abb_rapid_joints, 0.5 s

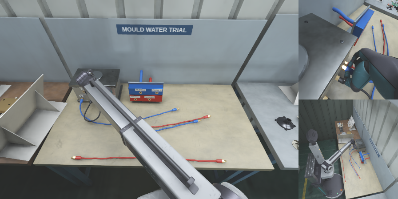R joints -43 88 293 -24 -87 138, 699 493 110, 30 34 -89, 9 -94 -33, 0, tips 16 33 107, 19 59 102, 7 33 70, -7 29 63, -17 31 55. Torso joints 695. Base. Camera 32 175 822, 66 1 -75, 2 -100 0
MoveAbsJ [-43.0,88.2,292.8,-24.4,-87.3,137.6], vmax, fine, tool0;
g_MoveTo 0.0;
Set_thumb [15.8,33.4,106.8];
Set_index [19.4,59.3,102.3];
Set_middle [6.7,32.5,69.7];
Set_ring [-7.3,28.6,63.3];
Set_little [-17.4,30.7,55.2];
Set_torso [694.7];
Set_base [0.0,0.0,0.0];

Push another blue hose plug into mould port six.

MoveAbsJ [-45.2,86.4,282.4,-29.6,-85.3,150.2], vmax, fine, tool0;
g_MoveTo 9.6;
Set_thumb [16.3,25.7,105.9];
Set_index [17.7,68.4,105.1];
Set_middle [6.7,33.6,74.7];
Set_ring [-8.0,29.6,69.6];
Set_little [-17.0,30.6,60.6];
Set_base [-0.2,-0.2,0.0];
